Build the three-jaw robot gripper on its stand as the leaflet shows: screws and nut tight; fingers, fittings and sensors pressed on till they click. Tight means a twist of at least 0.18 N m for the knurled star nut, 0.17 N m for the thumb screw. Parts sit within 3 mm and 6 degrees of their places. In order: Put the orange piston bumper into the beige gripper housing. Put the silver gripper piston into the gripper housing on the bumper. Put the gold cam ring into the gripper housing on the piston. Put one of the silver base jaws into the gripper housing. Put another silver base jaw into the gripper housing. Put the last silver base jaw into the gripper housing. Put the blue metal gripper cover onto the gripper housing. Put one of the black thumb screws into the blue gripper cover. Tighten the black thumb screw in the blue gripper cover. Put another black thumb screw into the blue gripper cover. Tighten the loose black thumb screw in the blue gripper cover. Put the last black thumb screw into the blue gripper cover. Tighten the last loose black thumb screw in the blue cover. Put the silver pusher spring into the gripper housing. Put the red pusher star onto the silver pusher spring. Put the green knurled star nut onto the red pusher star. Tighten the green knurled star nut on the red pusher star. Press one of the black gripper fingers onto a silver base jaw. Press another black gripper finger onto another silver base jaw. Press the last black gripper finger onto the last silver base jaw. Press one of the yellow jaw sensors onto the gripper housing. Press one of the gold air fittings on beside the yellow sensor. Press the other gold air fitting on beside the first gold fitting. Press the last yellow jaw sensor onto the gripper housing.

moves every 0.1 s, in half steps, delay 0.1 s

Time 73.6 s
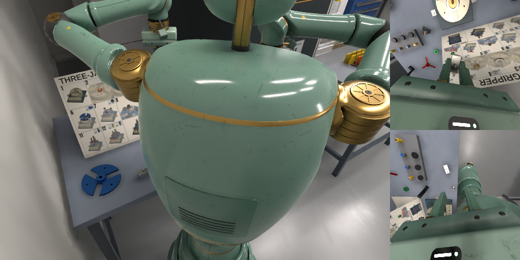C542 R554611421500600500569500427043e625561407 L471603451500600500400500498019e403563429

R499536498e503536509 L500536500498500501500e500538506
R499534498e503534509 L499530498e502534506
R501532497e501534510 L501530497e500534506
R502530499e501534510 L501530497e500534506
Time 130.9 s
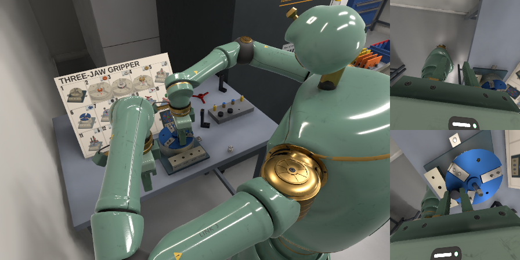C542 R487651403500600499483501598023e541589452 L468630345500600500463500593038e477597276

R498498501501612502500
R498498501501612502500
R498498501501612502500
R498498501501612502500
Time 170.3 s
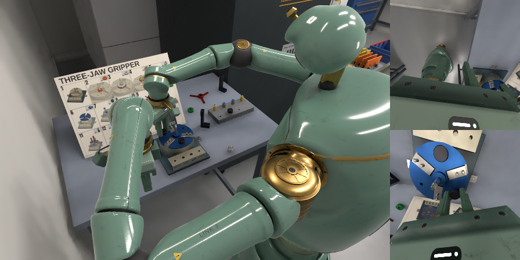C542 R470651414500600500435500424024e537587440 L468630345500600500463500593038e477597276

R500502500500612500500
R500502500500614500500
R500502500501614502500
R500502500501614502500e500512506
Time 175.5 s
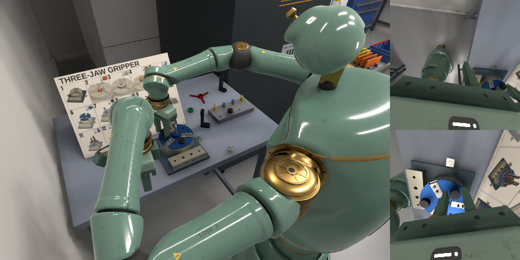C542 R470651414500600500415500553031e537589441 L468630345500600500463500593038e477597276

R500498500500388500500
R500500500500388500500
R502500499499386498500
R503498501499388498500
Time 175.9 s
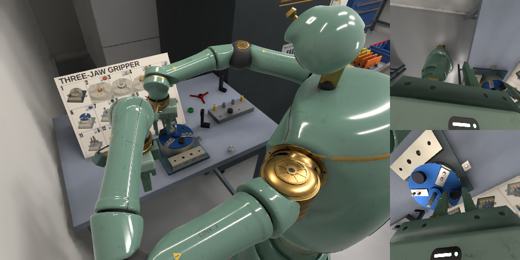C542 R470651414500600500404500473031e537588441 L468630345500600500463500593038e477597276

R500498500500388500500
R500498500500394500500
R502498499500432500500
hold
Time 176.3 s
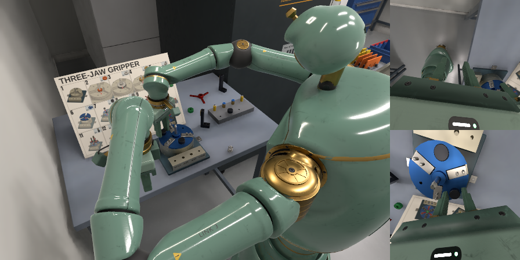C542 R470651414500600500450500413031e537587440 L468630345500600500463500593038e477597276

hold
hold
R500500500500500500469
hold
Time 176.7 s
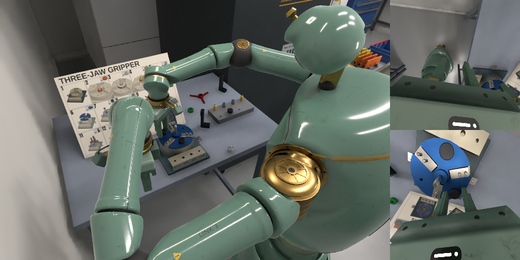C542 R470651414500600500454500411030e537587440 L468630345500600500463500593038e477597276

hold
hold
R502500499500524500500
R502500499500568500500
R502500499500600500500
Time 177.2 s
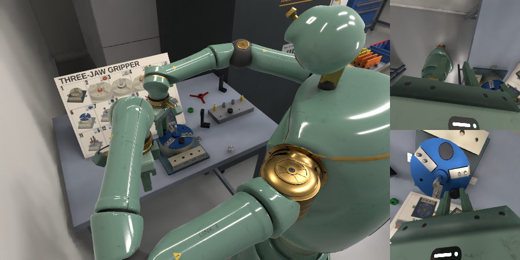C542 R470651414500600500449500414023e537587440 L468630345500600500463500593038e477597276

R502500499500610500500e499510503
R501500497500610500500
R501500497500610500500
R499500498500610500500
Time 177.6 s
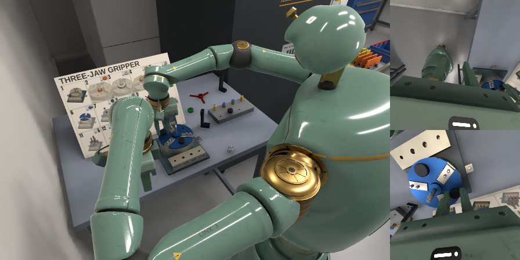C542 R470651414500600500403500474023e537588441 L468630345500600500463500593038e477597276

R499500498500610500500
R499500498500610500500
R499500498500610500500
R499500498500610500500
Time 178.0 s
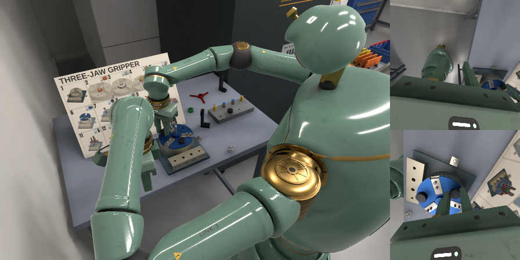C542 R470651414500600500415500553023e537589441 L468630345500600500463500593038e477597276

R499500498500610500500
R499500498501610502500e499512504
R499500498501610502500
R499500498501610502500
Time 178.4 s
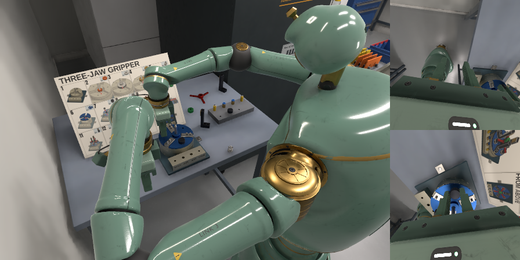C542 R470651414500600500480500598023e537590441 L468630345500600500463500593038e477597276

R499500498500610500500
R499500498500610500500
R499500498501610502500
R499500498501610502500
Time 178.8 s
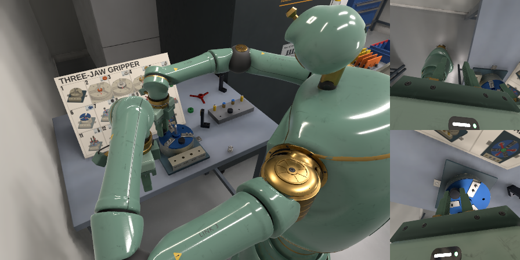C542 R470651414500600500558500582023e537592442 L468630345500600500463500593038e477597276

R500500500500610500500
R500500500500610500500
R500498500500612500500
R500498500500610500500
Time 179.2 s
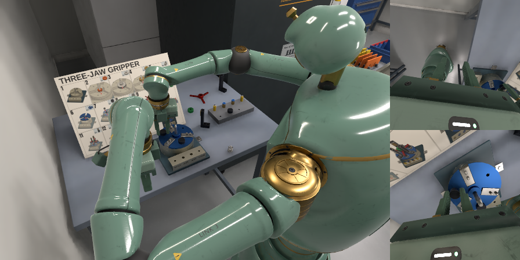C542 R470651414500600500599500514023e537593442 L468630345500600500463500593038e477597276

R500498500500610500500e500518500
R500498500500610500500
R499498498501610502500
R499498498501612502500
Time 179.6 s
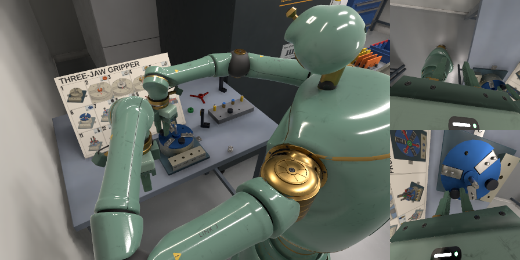C542 R470652414500600500578500437023e537597442 L468630345500600500463500593038e477597276

R499498498500610500500
R499498498498586501500
R499498498499542503500
hold
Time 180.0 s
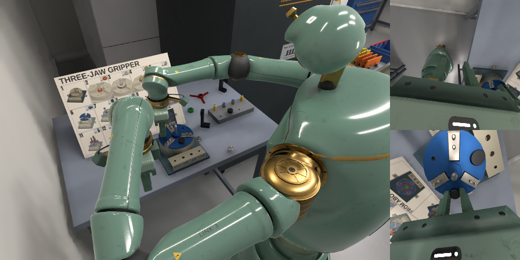C542 R470652414501600500513500401023e537599442 L468630345500600500463500593038e477597276

hold
R500498500500452500514
R500498500500406500508
R502498499500388500500
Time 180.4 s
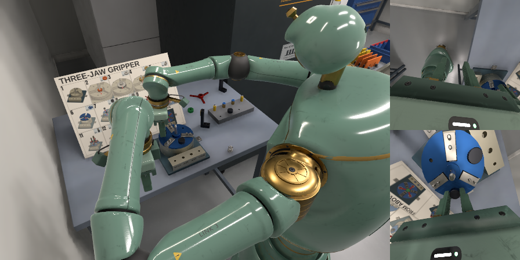C542 R470652414500600500521500402029e537598442 L468630345500600500463500593038e477597276

R502500499500388500500
R502498499500388500500
R500500500500386500500
R500500500500388500500
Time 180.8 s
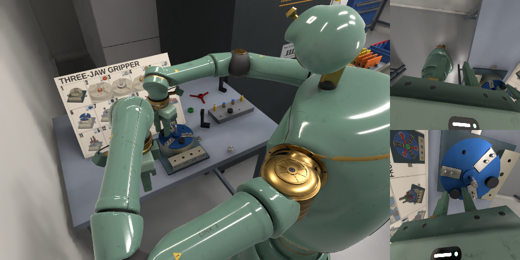C542 R470651414500600500586500449031e537596442 L468630345500600500463500593038e477597276

R502498499500388500500
R502498499500386500500
R502498499500386500500
R500498500500388500500
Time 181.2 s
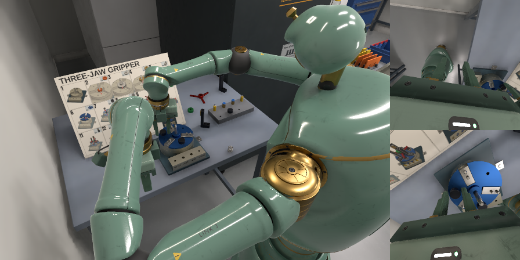C542 R470652414500600500595500530031e537593442 L468630345500600500463500593038e477597276

R500500500500388500500
R502500499500388500500
R502498499500388500500
R500498500500388500500
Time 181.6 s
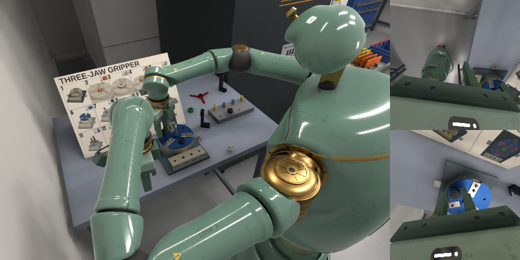C542 R470652414500600500542500591031e537591441 L468630345500600500463500593038e477597276

R500498500500388500500
R502500499500388500500
R502498499500388500500
R503498501500388500500e499502503
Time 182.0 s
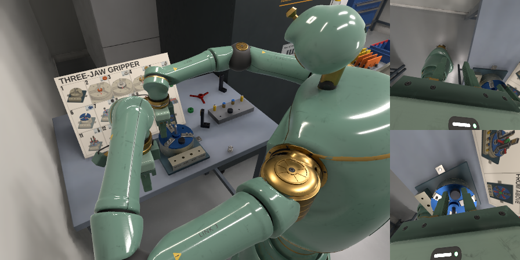C542 R470652414500600500461500592031e537589441 L468630345500600500463500593038e477597276

R500498500500388500500
R500500500499388498500
R500498500499388498500
R502498499500386500500
